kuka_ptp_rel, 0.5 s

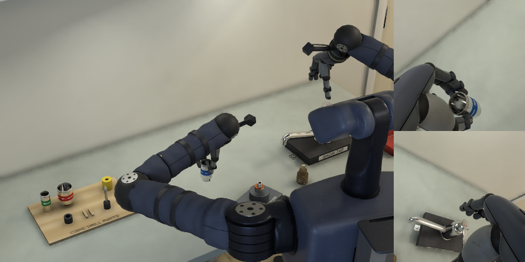R joints 102 34 -75 84 -111 88 -132, 640 -160 1171, 0 0 -100, 100 0 0, 96, tips 15 -12 123, 21 106 124, 4 106 125, -13 107 122, -28 104 102. L joints 78 43 -75 109 46 -95 81, 577 198 988, 1 0 -100, -92 -39 -1, 27, tips 15 -25 124, 25 -67 126, 6 -67 125, -10 -43 56, -22 -42 51. Torso joints 680. Camera -918 562 2101, 82 -19 -54, -23 -97 -1

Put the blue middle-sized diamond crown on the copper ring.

R: PTP_REL {A1 0.02, A2 -0.03, A3 0.00, A4 0.08, A5 -0.02, A6 0.05, A7 0.09}
L: PTP_REL {A1 4.08, A2 -16.20, A3 -4.07, A4 -0.99, A5 1.43, A6 -9.42, A7 12.71}
L: GRIP(12.1)
